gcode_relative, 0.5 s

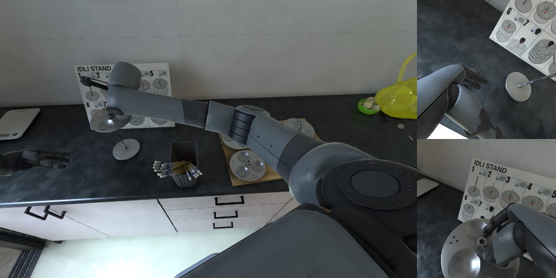R 705 71 226, 1 50 -86, 98 -18 -10, 2, tips 17 34 124, 25 60 124, 6 45 63, -14 43 56. L 625 273 149, -22 -79 -57, -81 -18 56, 96, tips 17 13 122, 29 -106 123, 6 -107 125, -18 -107 121. Camera 119 -34 654, 57 -28 -77, -44 -90 0

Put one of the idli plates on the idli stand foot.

T1 G91 G1 X5.8 Y14.6 Z-13.3 A0.0 B0.0 C0.0 S0.0
T2 G91 G1 X0.0 Y-0.1 Z0.0
